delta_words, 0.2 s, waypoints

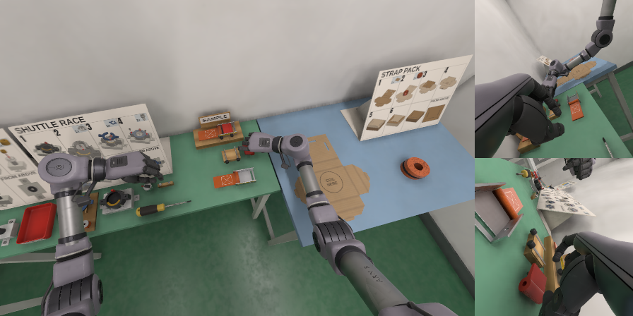R 47 697 414, -36 78 51, -93 -35 -12, 32, tips 15 14 110, 24 79 111, 5 44 74, -11 40 66, -27 38 59. L -258 557 212, 38 92 4, -86 37 -35, 4, tips 15 -33 125, 22 -60 125, 5 -43 74, -11 -40 66, -27 -38 60. Base. Head -11 63. Camera 741, 0 89 45, 100 0 0

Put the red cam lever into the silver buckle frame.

R down 4 away 1 tipaway 0 open 1t500500501i500499500m500500500r500500500l500500500 L right 0 close 1t500500500i500500500m500500501r500500500l500500500 B500500500
